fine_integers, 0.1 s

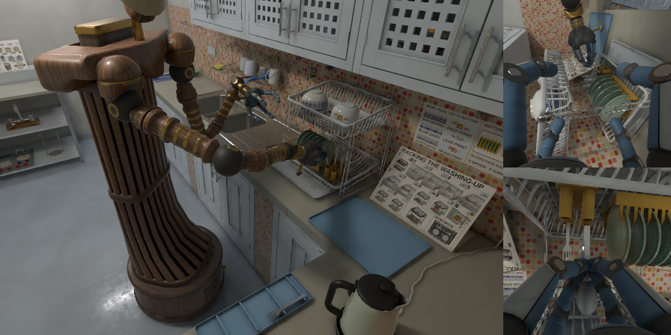R 827 222 186, 58 72 -39, -41 67 61, 3, tips 0 -8 178, 8 2 179, 1 15 179, -13 -2 178. L 498 411 322, 78 -55 -32, -61 -53 -59, 130, tips 0 75 179, 74 0 179, 0 -75 179, -74 0 179. Base. Camera 799 -1179 980, -20 82 -54, 97 24 0
82733,22237,18581,-1697,21238,10217,347,0,-843,17819,848,231,17933,126,1465,17864,-1306,-223,17774,49831,41143,32175,-20160,15125,-18156,12956,0,7453,17883,7423,14,17898,30,-7463,17894,-7420,4,17887,0,0,0

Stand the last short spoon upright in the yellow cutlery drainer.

83118,22701,18267,-1776,22003,9769,0,0,525,16946,-1357,-8,16507,15,-587,16638,509,-7,16691,49821,41153,32175,-20163,15133,-18161,13009,0,7476,17885,7490,14,17901,30,-7500,17895,-7486,4,17889,1,-7,2
